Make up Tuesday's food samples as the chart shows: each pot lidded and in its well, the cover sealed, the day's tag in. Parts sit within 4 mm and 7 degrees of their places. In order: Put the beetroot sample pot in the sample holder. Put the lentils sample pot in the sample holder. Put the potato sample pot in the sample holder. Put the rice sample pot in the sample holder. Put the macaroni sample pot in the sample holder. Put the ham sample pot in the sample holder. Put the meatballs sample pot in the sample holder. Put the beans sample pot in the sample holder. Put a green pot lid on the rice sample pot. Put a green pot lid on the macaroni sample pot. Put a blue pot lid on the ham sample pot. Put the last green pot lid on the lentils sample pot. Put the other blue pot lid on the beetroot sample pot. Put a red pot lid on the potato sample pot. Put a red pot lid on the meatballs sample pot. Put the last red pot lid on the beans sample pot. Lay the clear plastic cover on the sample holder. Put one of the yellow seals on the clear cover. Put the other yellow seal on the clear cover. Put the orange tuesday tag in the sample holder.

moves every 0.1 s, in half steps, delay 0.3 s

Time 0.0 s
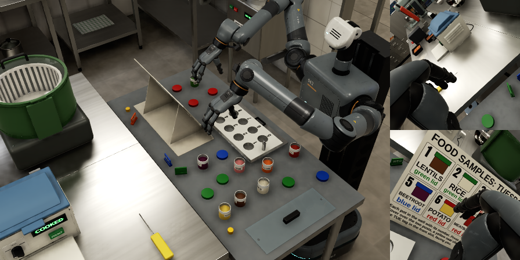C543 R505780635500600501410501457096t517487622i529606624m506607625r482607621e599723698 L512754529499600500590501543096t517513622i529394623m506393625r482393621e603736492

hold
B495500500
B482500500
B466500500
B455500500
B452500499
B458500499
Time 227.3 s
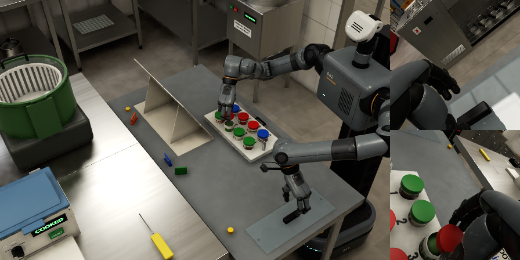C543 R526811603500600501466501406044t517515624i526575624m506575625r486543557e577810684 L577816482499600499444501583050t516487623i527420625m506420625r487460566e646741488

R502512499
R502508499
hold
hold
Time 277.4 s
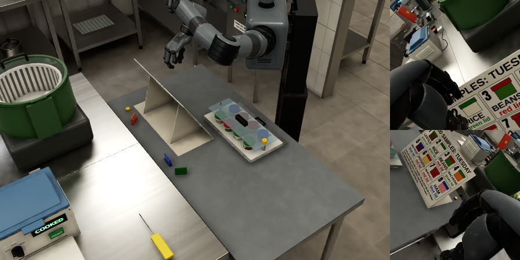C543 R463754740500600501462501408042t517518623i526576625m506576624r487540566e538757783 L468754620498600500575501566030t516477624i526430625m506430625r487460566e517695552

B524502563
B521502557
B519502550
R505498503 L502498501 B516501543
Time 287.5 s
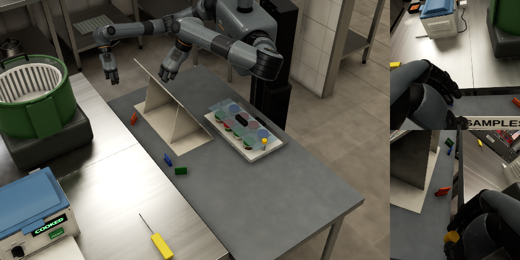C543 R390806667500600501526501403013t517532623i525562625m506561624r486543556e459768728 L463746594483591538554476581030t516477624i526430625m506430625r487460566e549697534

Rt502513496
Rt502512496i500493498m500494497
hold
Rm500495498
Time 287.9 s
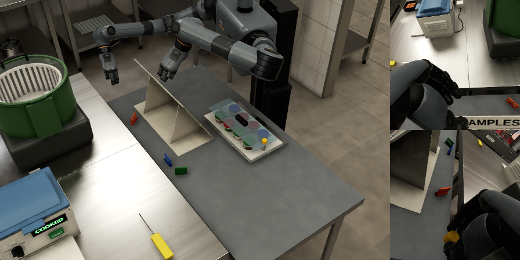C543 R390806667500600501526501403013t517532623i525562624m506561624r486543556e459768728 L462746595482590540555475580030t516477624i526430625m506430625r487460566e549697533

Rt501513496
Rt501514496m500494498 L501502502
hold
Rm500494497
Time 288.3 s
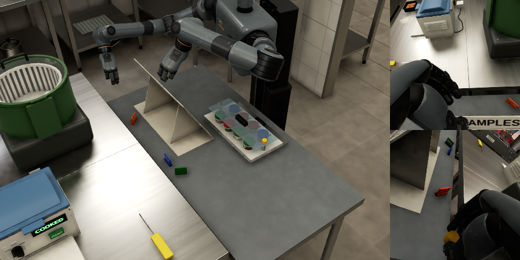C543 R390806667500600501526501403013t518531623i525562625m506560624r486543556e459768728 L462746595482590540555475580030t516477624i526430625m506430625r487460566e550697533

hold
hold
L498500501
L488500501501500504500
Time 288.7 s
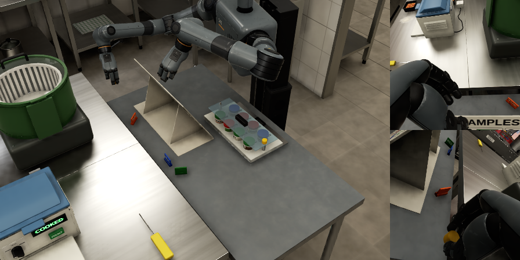C543 R390806667500600501526501403013t517532623i525562625m506560624r486543556e459768728 L462746595482590540555475580030t516477624i526430625m506430625r487460566e549697533

L470500504503502510500e488492503
L446500508504504515500e479490506
L427500513506504521500e467490509
L411500515507506527500e459490511
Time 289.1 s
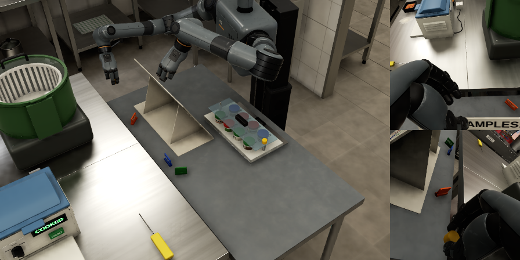C543 R390806667500600501526501403013t517532623i525562625m506560623r486543556e459768728 L460746595481589541555476580030t516477624i526430625m506430625r487460566e549697533

L397500518509510533500e454486512
L390502522508514537500e447484518
L389504525504518540500e442482525
L392506528502522541500e440480530
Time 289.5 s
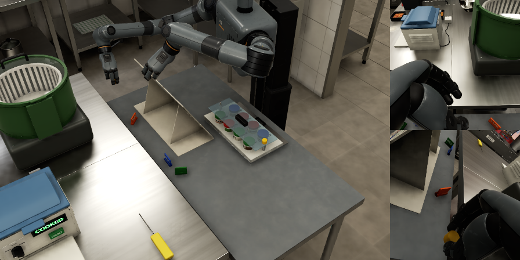C543 R390806667499600501526501403013t517532623i525562625m506560623r486543556e459768728 L443746598468583545562482576030t516477624i526430625m506430625r487460566e542695535

L399510532500530539500e439478536
L413514533496536534500e441478542
L430520533492542531500e442476546
Rt500513496 L448526530488546526500e445476549
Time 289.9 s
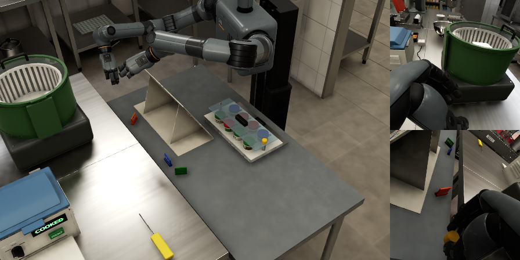C543 R390806667500600501526501403013t517532623i525562625m506560623r486543556e459768728 L419747604455571554576499565030t516477624i526430625m506430625r487460566e529691540

L466534527484550517500e449478552
L482538519482550509500e455482551
L496538507480550503500e463484549
L507538496477546498500e469484547
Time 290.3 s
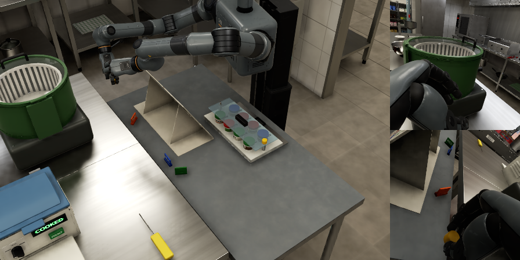C543 R390806667499600501526501403013t517532623i525562625m506561624r486543556e459768728 L405752612460567563591519537030t516477624i526430625m506430625r487460566e517686550

L515536488475540492500e475484546
L516526483479532489500
L516522481481526489500
L514516484483520490500
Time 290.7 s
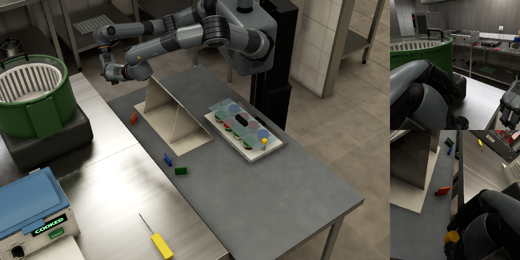C543 R390806667500600501526501403013t516532623i525562625m506561624r486543556e459768728 L406760613483576562597523499030t516477624i526430625m506430625r487460566e508682561

L509508487488512495500
L504502493495504497500
hold
L502500499
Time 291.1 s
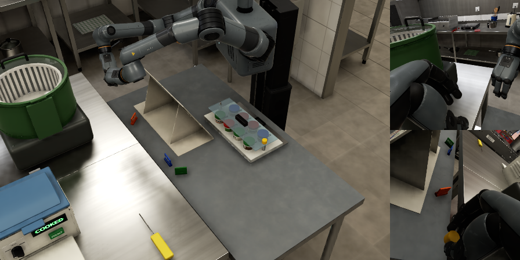C543 R390806667500600501526501403013t516532623i525562625m506561624r486543556e459768728 L410765609500585553597514479030t516477624i526430625m506430625r487460566e505680569

hold
hold
L501518502499502498500
L499538504497504497500
Rt502513496i499492497m500494498 L497556503495504497500
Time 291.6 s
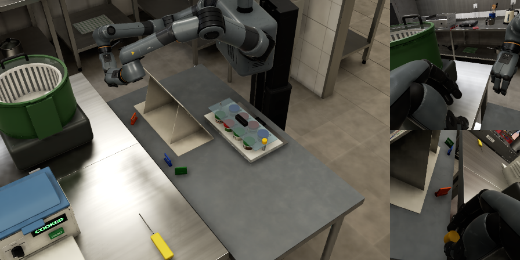C543 R390806667500600501526501403013t516532623i525562625m506561624r486543556e459768728 L410765608501585552597513478030t516477624i526430625m506430625r487460566e504679570

L496564501495506495500
L499572502495506495500
L497572503495506495500
L497574505493506496500
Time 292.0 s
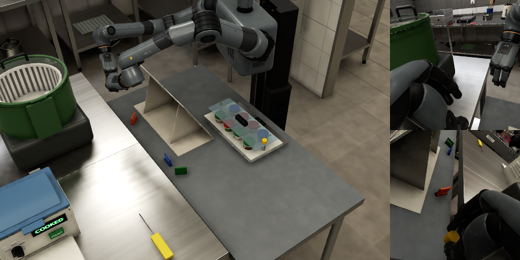C543 R390806667500600501526501403013t517532623i525562624m506561624r486543556e459768728 L410774609504587550596510475030t516477624i526430625m506430625r487460566e501683570

L498576507492506494500
L499578511492506494500
L502578516495504495500
L506576521498502499500
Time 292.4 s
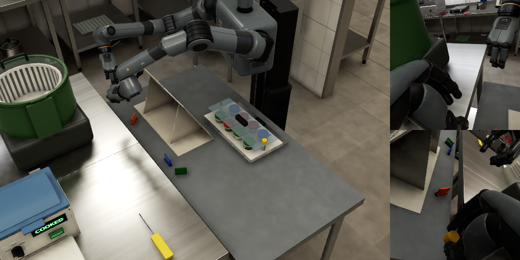C543 R390806667500600501526501403013t517532623i525562624m506561624r486543556e459768728 L410790609510588546595505469030t516477624i526430625m506430625r487460566e494692572

L509572527
L511560528
L513548528
L510536522e491520513
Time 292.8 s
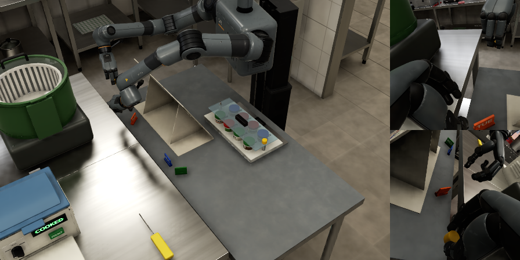C543 R390806667500600501526501403013t517532623i525562624m506561624r486543556e459768728 L411807613514589543594501467030t516477624i526430625m506430625r487460566e488703575

L508528516
L502514508
hold
hold
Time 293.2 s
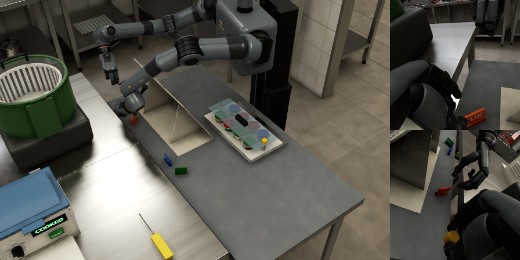C543 R390806667500600501526501403013t517532623i525562624m506561624r486543556e459768728 L413817618514589543594501467030t516477624i526430625m506430625r487460566e485710576

L502500499
L502502501
L503514510496498501500
L505526517494496502500
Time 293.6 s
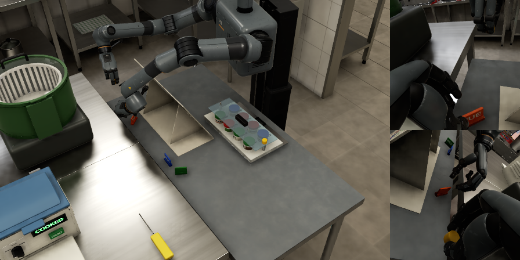C543 R390806667500600501526501403013t517532623i525562624m506561624r486543556e459768728 L413818619514589543594501467030t516477624i526430625m506430625r487460566e485711577

L507534519494496502500
L507536519494496502500
L504530515
L503520510
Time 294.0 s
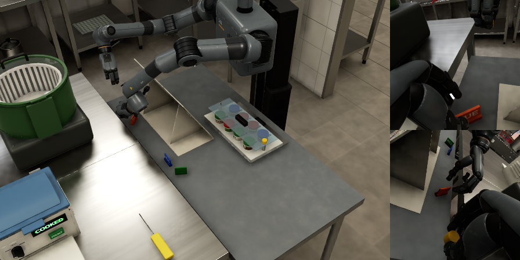C543 R390806667500600501526501403013t517532623i525562624m506561624r486543556e459768728 L413822621513591540595501469030t516477624i526430625m506430625r487460566e484712578

L503512505
L503508503
hold
hold
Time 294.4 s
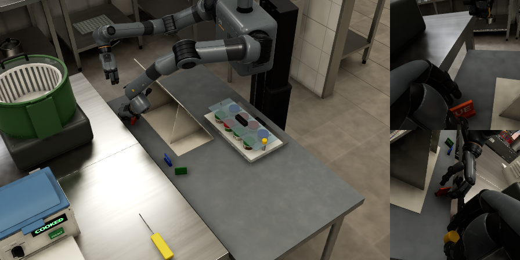C543 R390806667500600501526501403013t517532623i525562624m506561624r486543556e459768728 L414828624512591539595500470030t516477624i526430625m506430625r487460566e483716580

hold
L500500500498500501500
Lt500495500i500503500m500503500
L498500499t500493500i500505500m500506500
L498498499i500505500
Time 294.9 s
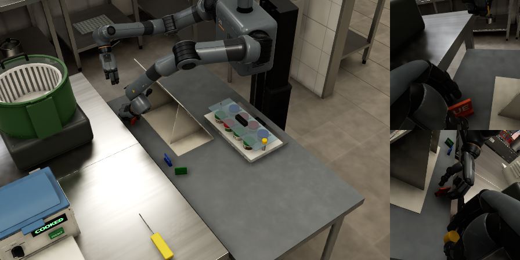C543 R390806667500600501526501403013t517532623i525562624m506561624r486543556e459768728 L415829624512592539595501470030t516477624i526430625m506430625r487460566e483717580

Lt500494500i499505500m500506500
Lt500495500i499505500m500506500
Rt502514496i499491497m500493497 Lt500495500i499505500m500506500
Lt500495500i499506500m500506500
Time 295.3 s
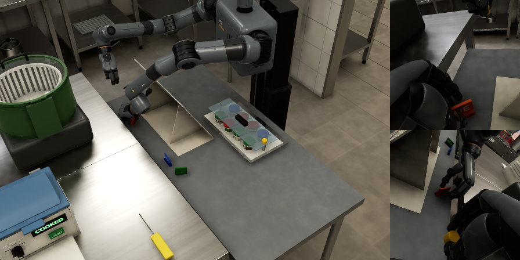C543 R390806667500600501526501403013t517532623i525562624m506561624r486543556e459768728 L414829624512592538595501470018t517470624i525435625m506436625r487460566e483717581

Lt500495500i499506500m500506500
Lt500495500i499506500m500506500
Lt500494500i499506500m500505500
Lt501495498i500502499m500502498
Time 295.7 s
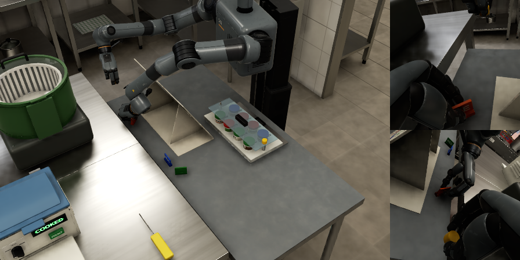C543 R390806667500600501526501403013t517532623i525562624m506560624r486543556e459768728 L414829624511592538595501470006t517465624i525441625m506443625r487460566e483717581

Lt501489496i500504498m500504497r500500498
Lt502483493i500507496m500507495r500500497
hold
Lt502484494i499509496m500509496r500500497
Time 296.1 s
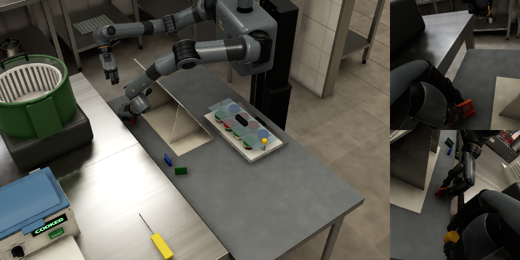C543 R390806667500600501526501403013t517532623i525562624m506560624r486543556e459768728 L414829624511592538595501470002t516463624i524445625m506445625r487460566e483717581

Lr500500497
Li499509497
L499496498m500508496r500500497
R502498506500504500500 L497482495
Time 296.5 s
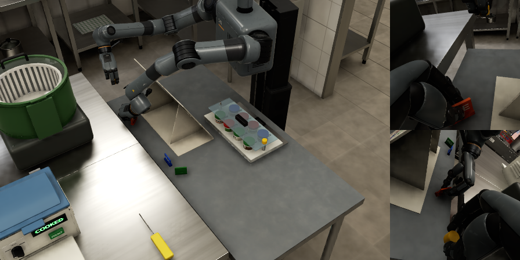C543 R390806667500600501526501403013t517532623i525562624m506560624r486543556e459768728 L414829624511592538595500470000t517461623i524444625m506446625r487460563e483717581

R504496509500506500500 L495464489
R506494515500508500500 L494448479r500499498
R507490521500510500500 L492440471502500501500
R508490523500512500500 L489436464505498503500
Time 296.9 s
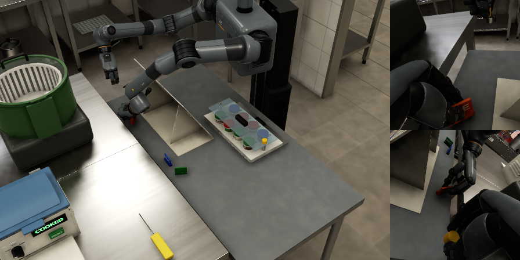C543 R390806668500600501524501403013t517532623i525562624m506560624r486543556e459768729 L414826623511592538595501470000t517461623i524444625m506446625r487460559e483716581

R507492521500512500500e516498529 L489434459r500499498
R506492523500512500500 L489432459504498501500
R506490523500512500500 L491430465504498501500
R506492523500512500500 L495428472505498503500
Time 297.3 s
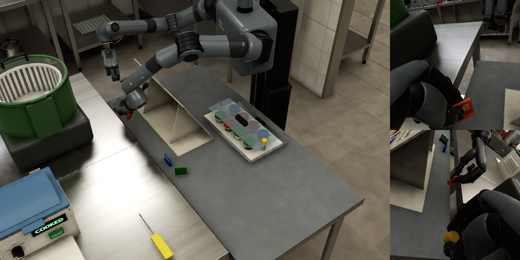C543 R392805672500600501517501401013t517532623i525562624m506560624r486543556e462769733 L412813617510591540596503471000t517461623i524444625m506446625r487459558e486707578

R507492521500512500500 L497426480505498503500
R507490521500512500500 L501426487507498502500
R507490521500512500500 L504424493507498502500
R506490521500512500500 L504424493507498502500
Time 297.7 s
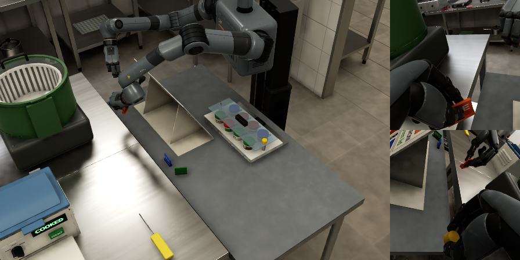C543 R393803677499600501508501400013t517532623i525562624m506560624r486543556e465769739 L410798610507590543596505473000t517461623i524444625m506446625r487458556e490697575

R506490523500512500500 L504422493507498502500
R507490519500510500500 L504430493505498503500
R506492515500510500500 L504440493505500503500
R503494512500508500500t501513496i500492498m500494497 L503454495504500501500
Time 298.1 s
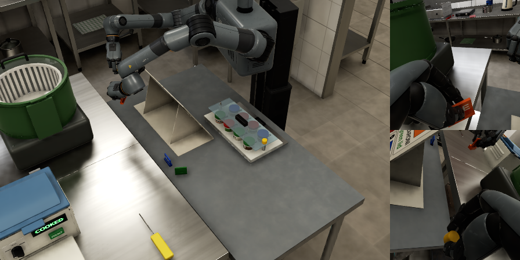C543 R394801681499600501499501400013t517532623i525562624m506560624r486543556e469769743 L410782608505588547596509475000t517461623i524444625m506446625r487458556e496687573

R503496510500506500500 L501466496
L502482499
R501500502 L502494499500500500500
L500500500
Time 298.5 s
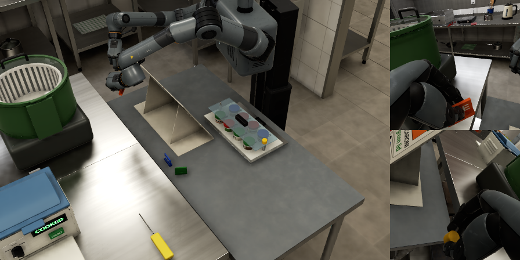C543 R395799685499600501492501400013t517531623i525562624m506560623r486543556e472769746 L411769607503586550596511476000t517461623i524444625m506446625r487458556e502680572

hold
L499502502502500501500
L499506519509498504500
L497510536517494508500
L493512551523488510500
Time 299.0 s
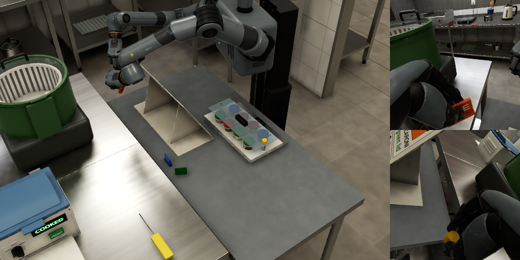C543 R396799685499600501491501400013t517531623i525562624m506560623r486543556e472769747 L411768607503586550596511476000t517461623i524444625m506446625r487458556e503679573

L489506554528482511500
L491496546526478512500
L492486533524476512500
L492480517521476509500
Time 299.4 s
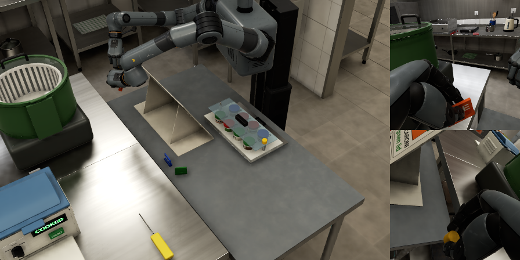C543 R396799685499600501491501400013t517531623i525562624m506560623r486543556e472769747 L410770615496580559597518482000t517461623i524444625m506446625r487458556e502684567

L494476500518474506500
L494470485516472504500
L497468472513472501500
L502468460510474499500
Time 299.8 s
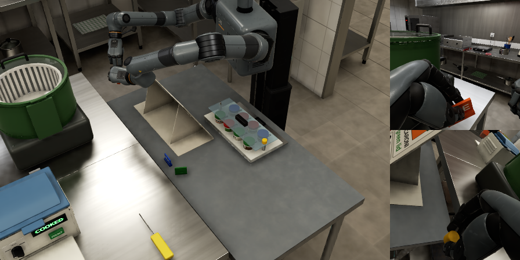C543 R396799685499600501491501400013t517531623i525562624m506560623r486543556e472769747 L407767622479568570596527502000t517461623i524444625m506446625r487458556e505695554

L506468453506474498500
L512470443503476495500e545500474
L521472437500476492500e547474482
L530476432496478491500
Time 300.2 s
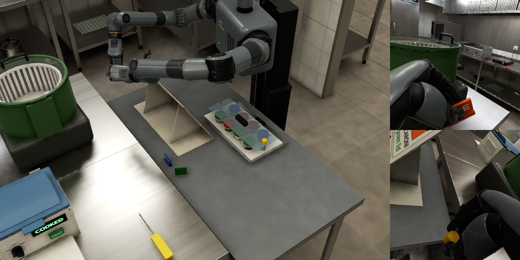C543 R395799685499600501491501400013t517531623i525562624m506560623r486543556e472769747 L405760617464561570593527524000t517461623i524444625m506446625r487458556e514707542

L537478428493480489500
L543482427491482488500
L548486430488484485500
L557488434485488483500
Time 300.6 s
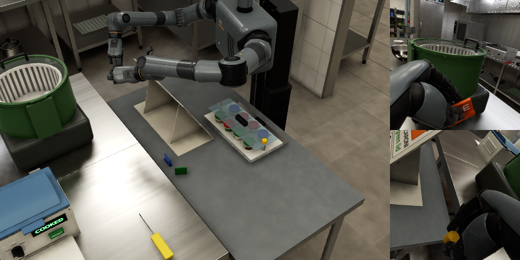C543 R395799685499600501491501400013t517531623i525562624m506560623r486543556e472768747 L409754603455564563588522541000t517461623i524444625m506446625r487458556e524705536

L563488438485490481500
L569490441482492478500
L574492444479494476500
L572494452480498478500
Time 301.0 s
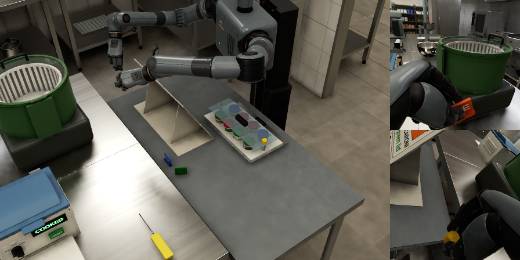C543 R395799685500600501491501400013t517531623i525562624m506560623r486543556e472769747 L420751587455573551585517550000t517461623i524444625m506446625r487458556e538699534

L567496464480500480500
Rt500512496m500495498 L556498475485500483500
L541498483488502487500
L521498493
